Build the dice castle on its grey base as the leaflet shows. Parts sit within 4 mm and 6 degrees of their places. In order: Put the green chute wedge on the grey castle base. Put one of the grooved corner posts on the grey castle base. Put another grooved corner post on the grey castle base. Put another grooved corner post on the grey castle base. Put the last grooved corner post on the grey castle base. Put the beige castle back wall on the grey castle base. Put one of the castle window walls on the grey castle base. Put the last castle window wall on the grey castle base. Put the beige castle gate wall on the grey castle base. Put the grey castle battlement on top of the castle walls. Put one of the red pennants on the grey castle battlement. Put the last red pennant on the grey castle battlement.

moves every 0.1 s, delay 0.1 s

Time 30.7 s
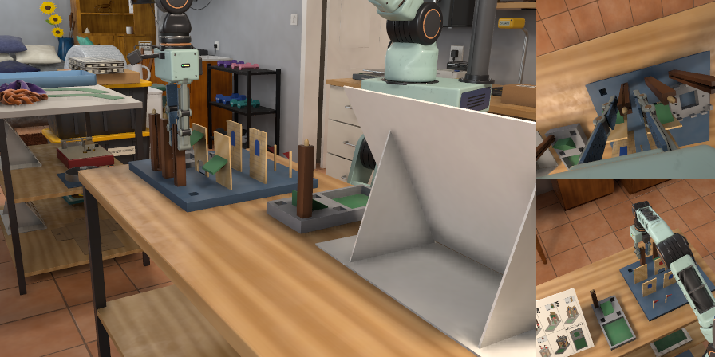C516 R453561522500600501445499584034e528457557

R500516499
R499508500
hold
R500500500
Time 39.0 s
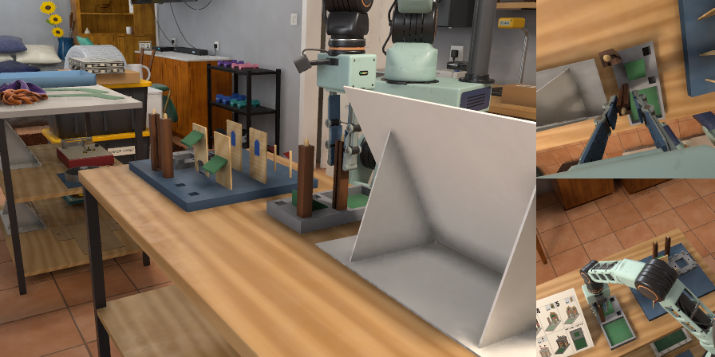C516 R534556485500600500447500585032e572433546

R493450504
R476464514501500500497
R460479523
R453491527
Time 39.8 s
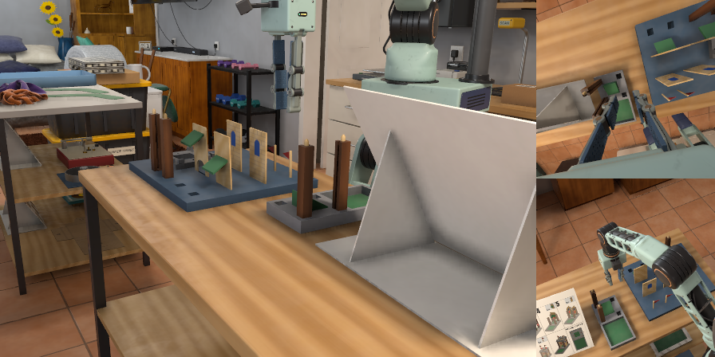C516 R506535501501600500447500585034e565427557

R454500528
R454500529
R454500529501500501500
R453501529
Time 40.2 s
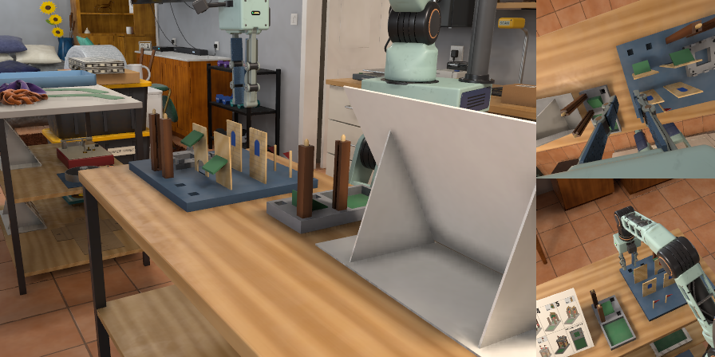C516 R488535511501600500446500584034e554430560

R453501529
R452501528500500501500
R453501528500499501500
R455501527
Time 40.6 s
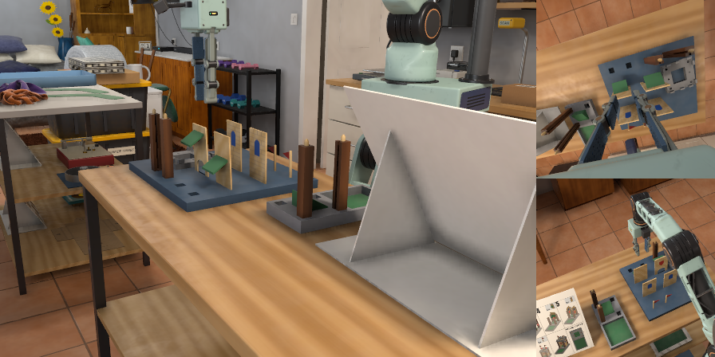C516 R465535525500600501446499584034e542437562

R457502525
R464506521
R471509518
R481512512
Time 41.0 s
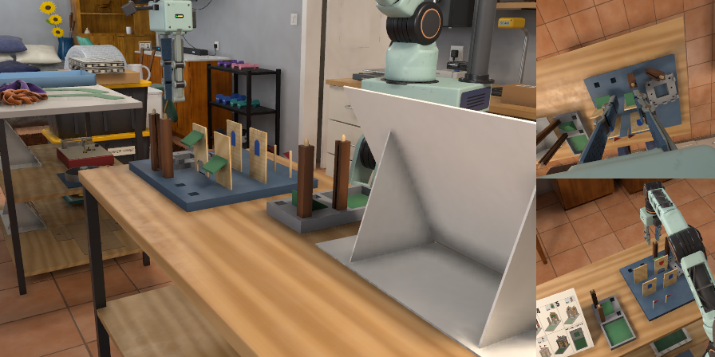C516 R447537535501600501445499584034e529447566

R490513506
R497508501
R499502500
R500500500500500501500
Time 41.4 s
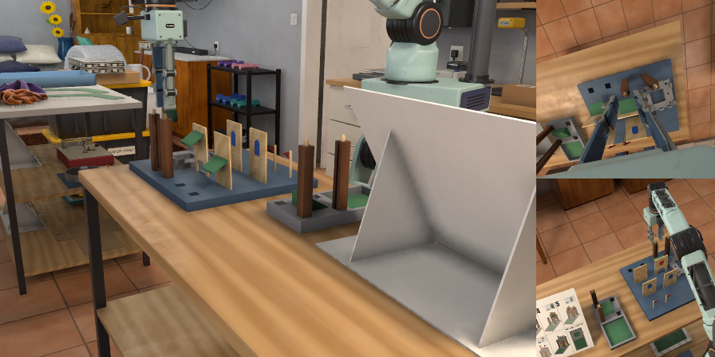C516 R443541537500600501445499584034e524452567

hold
hold
hold
R500507500
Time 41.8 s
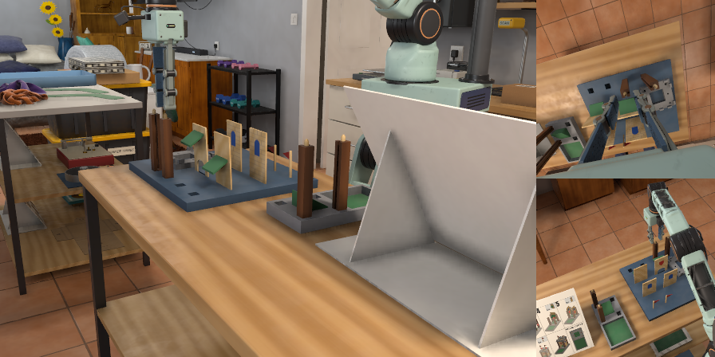C516 R443541537499600501445499584034e525451567

R499515499
R499525499
R500530500e497510493
R501534500
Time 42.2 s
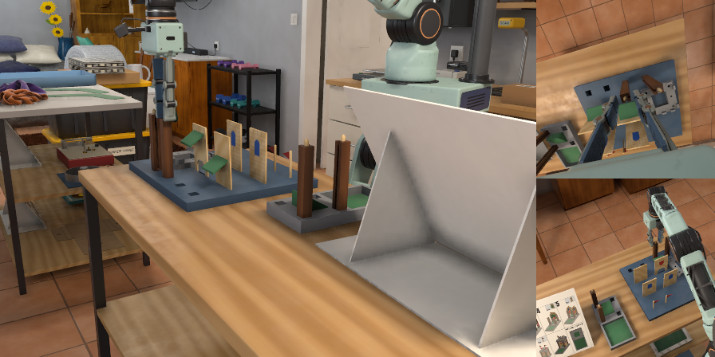C516 R443549537500600501445499584034e524453566

R500534499
R500531500
R500526500
R500521499
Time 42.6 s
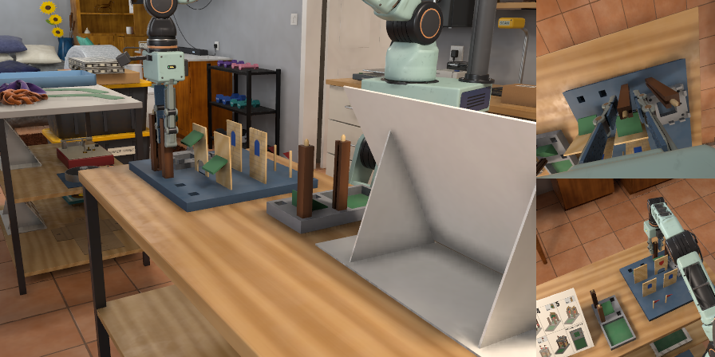C516 R443563537500600501445499584034e522459564

R500516499
R500508500
hold
R500499500
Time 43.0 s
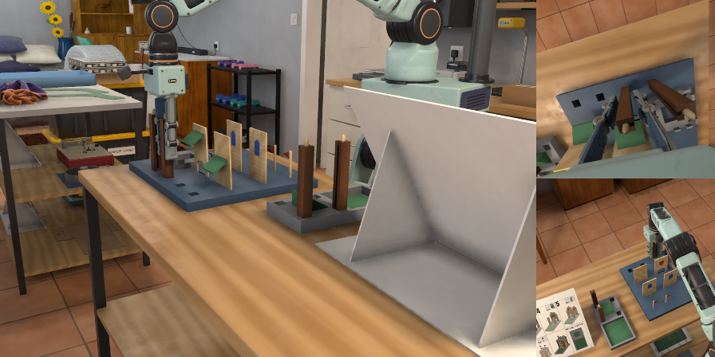C516 R443568537500600501445499584034e521462563

R500500500500500500466
hold
hold
hold
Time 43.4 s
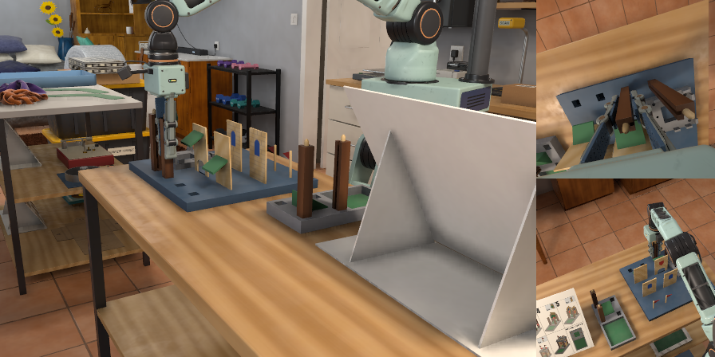C516 R443568537499600501445499584020e521462563

hold
hold
hold
hold
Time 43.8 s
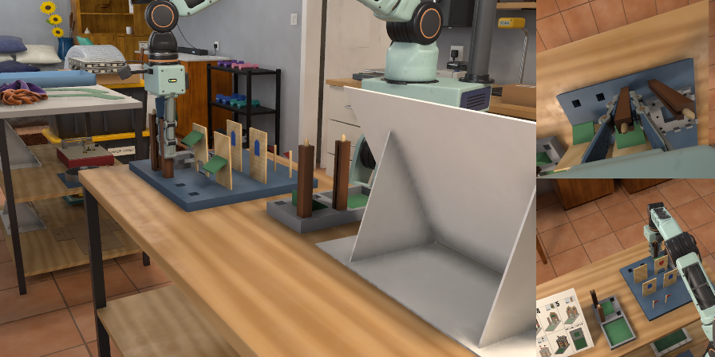C516 R443568537500600501445499584019e521462563

R500489500
R500476501
R500463501500503500500
R500456500500508500500
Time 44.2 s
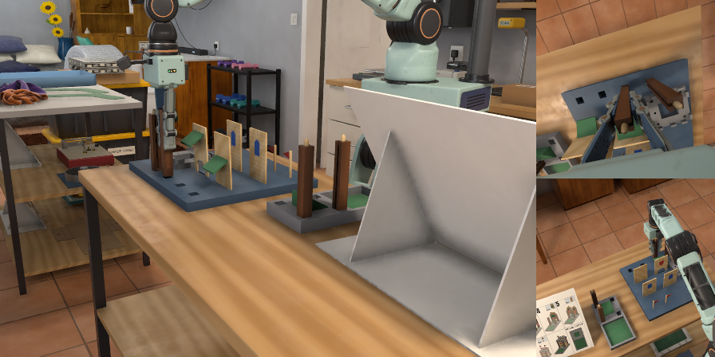C516 R443561537499600501446499584019e522459564

R502453498499513500500
R506455497499516500500
R512459494499518500500
R519463489499519499500
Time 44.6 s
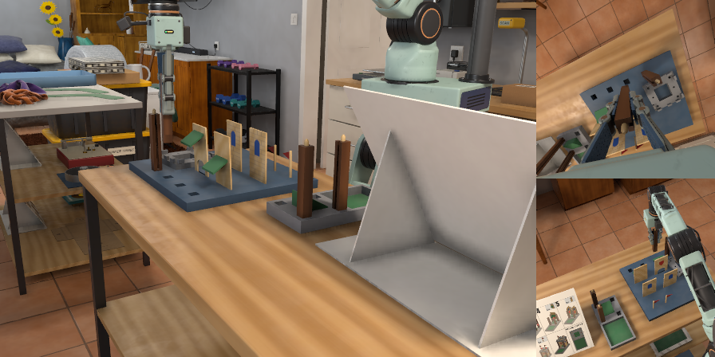C516 R445542536499600500464500593019e526451565

R526471482498518499500
R531478477498518499500
R534487475499519500500
R535494474499518499500
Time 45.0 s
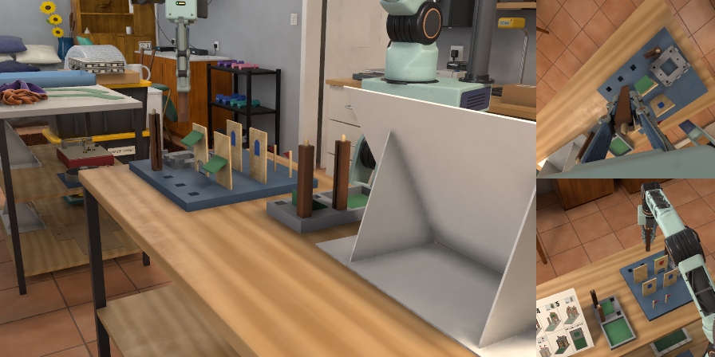C516 R455531529499600497488503599019e536440563

R536497474499518499500
R537496474498518499500
R537495473498519499500
R536495473498519499500
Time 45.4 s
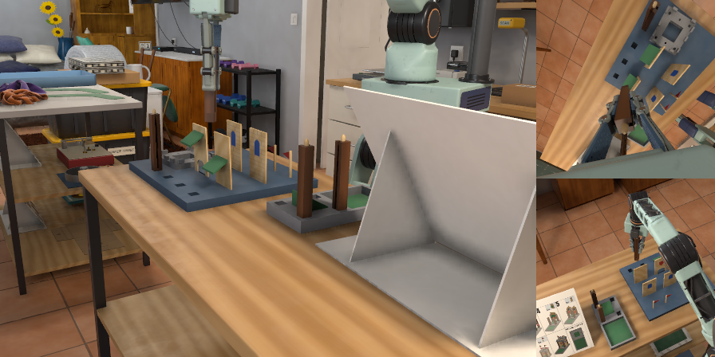C516 R472528517498600495519505598019e549433560

R536496473499518498500e526493490
R535496473499518498500
R535498473498518498500
R534502475498518499500
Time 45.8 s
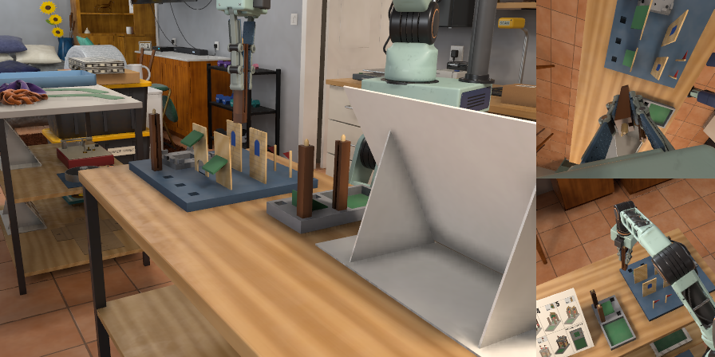C516 R488527506499600493546506589019e560429556

R534509477498518499500
R533517478498518498500
R527527482498519498500
R518536487498518498500
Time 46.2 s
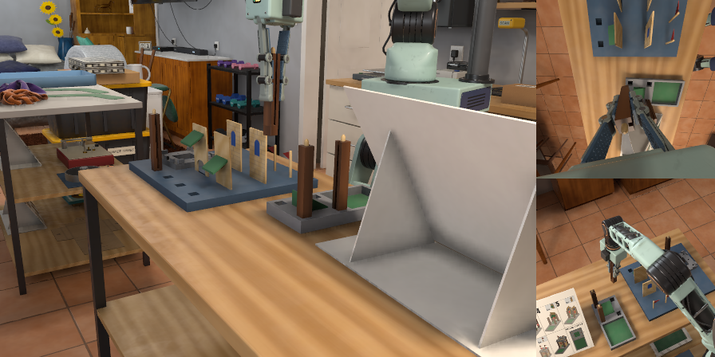C516 R502532496499600491568507573019e569428554

R510542493498517498500
R503544497498515499500
R501541500499510499500
R500536501499504500500
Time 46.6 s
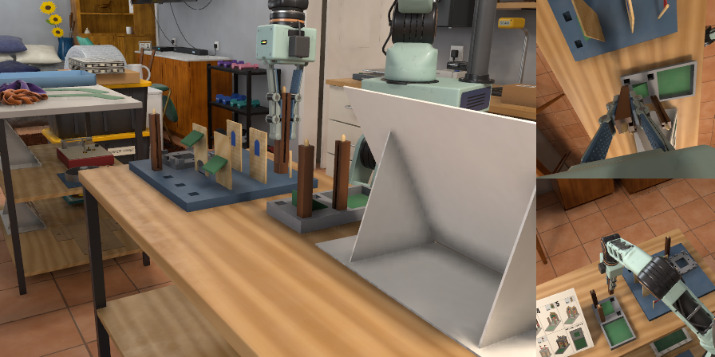C516 R506550494499599489584507554019e570433547

R500527500
R501519500
R500509500
R500503500
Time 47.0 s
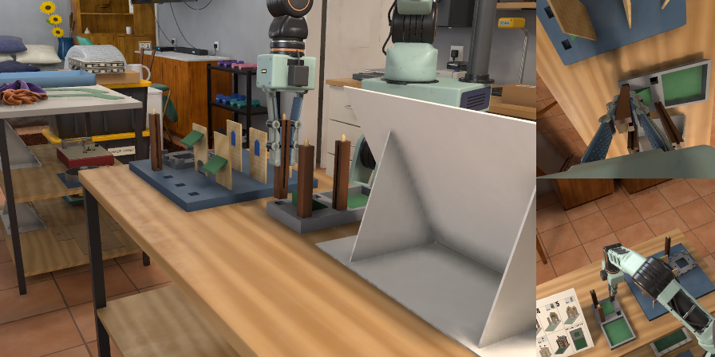C516 R506560494498599488585508553019e568437543

hold
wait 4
R500501499
R501503498500500501500
R501504498
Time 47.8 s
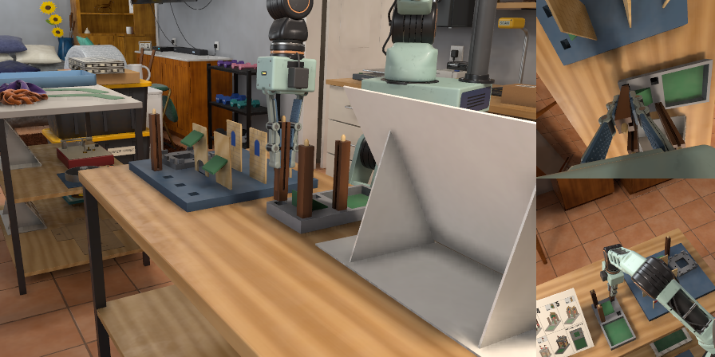C516 R506562494498599488585508553019e567438543

R501504499
R501503500
R500502501
R501501503
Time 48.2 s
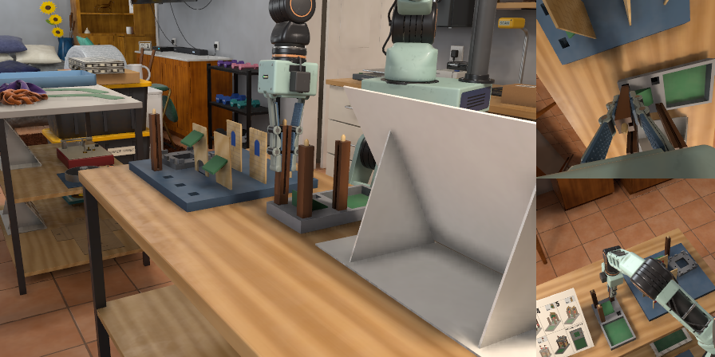C516 R507563493497599488585508553019e568438542

R501501504
R501501504
R501501504
R501501502503500499500
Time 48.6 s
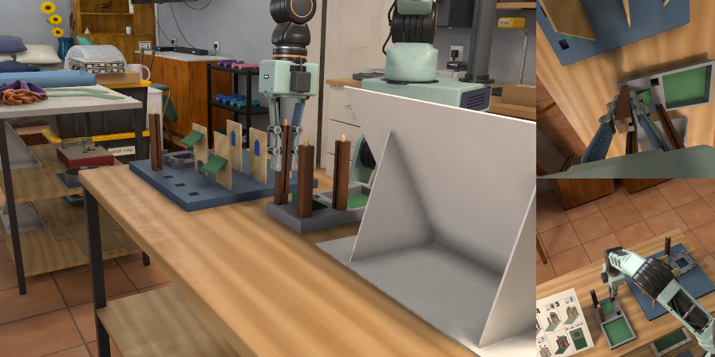C516 R507563494497599487585509552019e568437543

R501502499505500498500
R500503497506500498500
R500504497506500498500
R500503497505500499500
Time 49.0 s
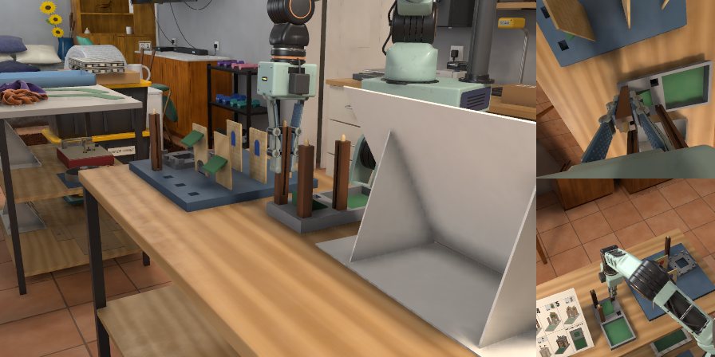C516 R506564494498600493585505553019e568440541

R500504497505500499500
R500504496504500499500
R500505496503500499500
R500505497502500499500
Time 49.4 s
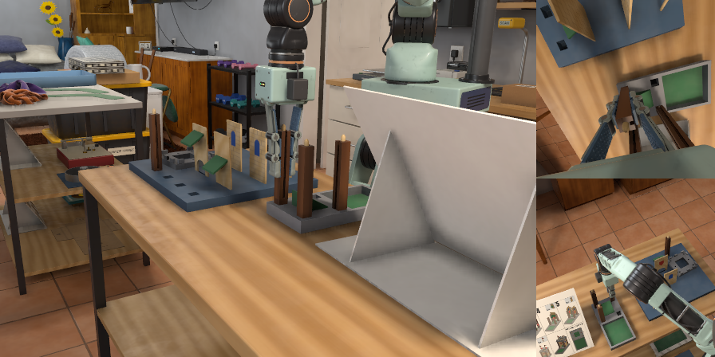C516 R506565492500600500585500553019e568445537

R500505498501500499500
R500505499
R500505499
R500503499
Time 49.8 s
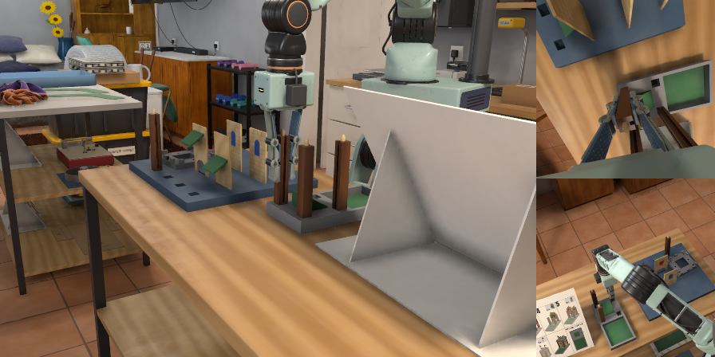C516 R506567492500600502585499553019e567448535

hold
hold
R500501499500500500515
R500501499500500500513
hold
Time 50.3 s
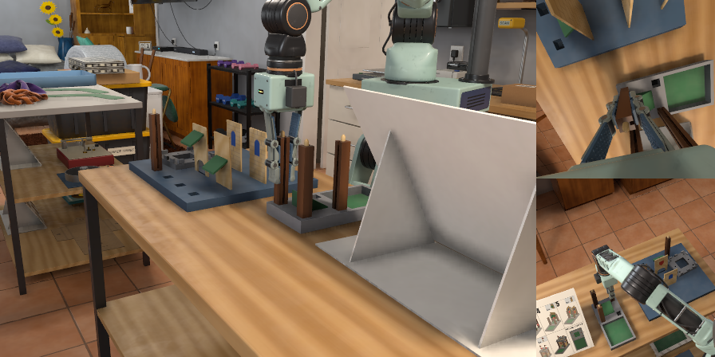C516 R506568492501600502585498553019e567448535

hold
hold
hold
R501489500
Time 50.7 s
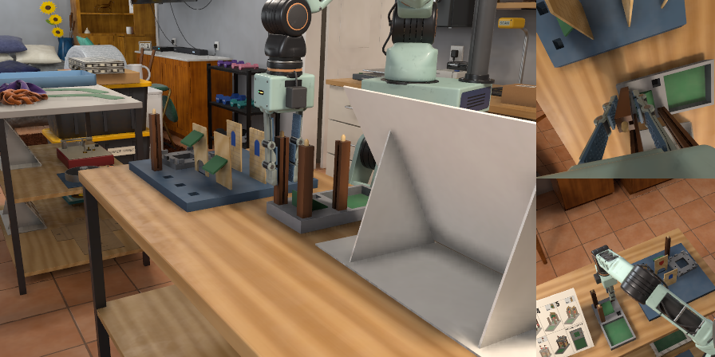C516 R506568492501600502585498553032e567448535

R501476500
R501461500
R500452500500500500505
R498447501500499500500
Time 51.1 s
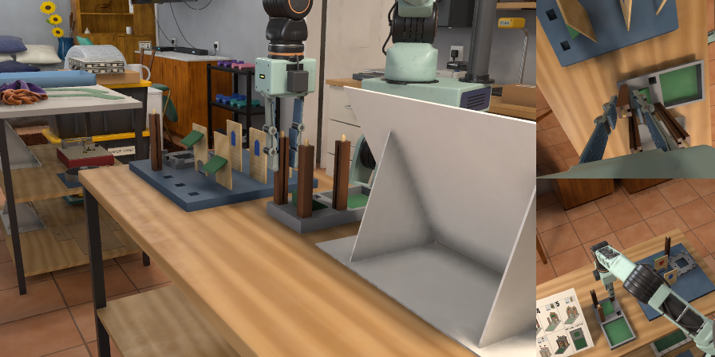C516 R507559492500600502585499553032e569444537

R494450504500496500500
R484464512500490499497
R475479521501484499500e487494511
R469491526501482499500e483498509
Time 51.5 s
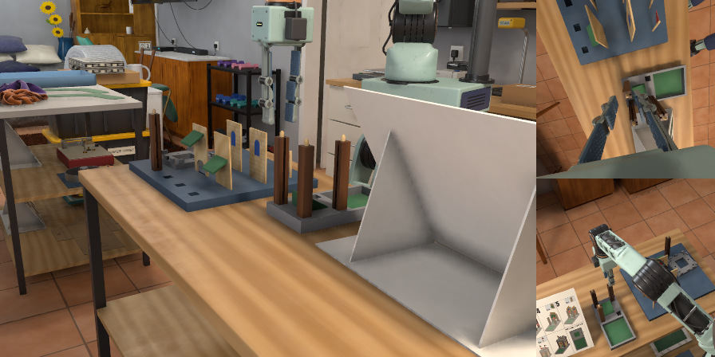C516 R505539493500600501582499557037e569436544

R468496526500481500500
R470499526500481500500
R471500526500481500500
R471500526500481499500
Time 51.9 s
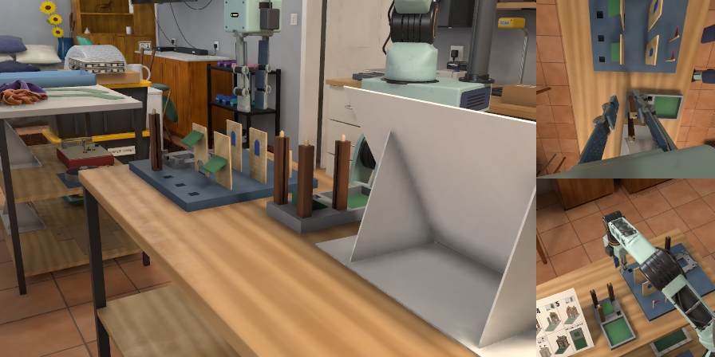C516 R490536504500600502561498579034e561435549

R470500526500482500500
R470500527500481500500
R471500527500481500500
R471500526500481500500
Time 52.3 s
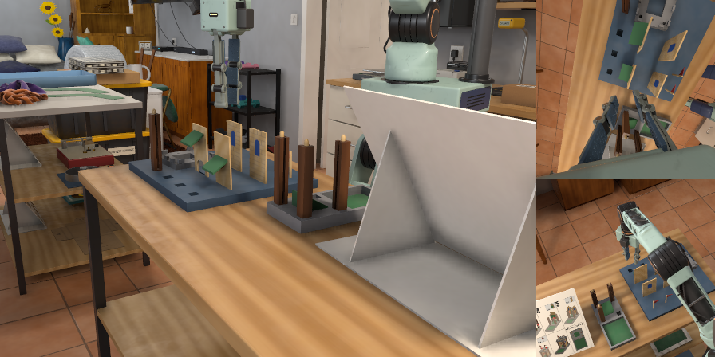C516 R477535515500600502537498593034e552436554

R470499525500481500500
R470499525500481500500
R470499527500481500500
R470500527500482500500
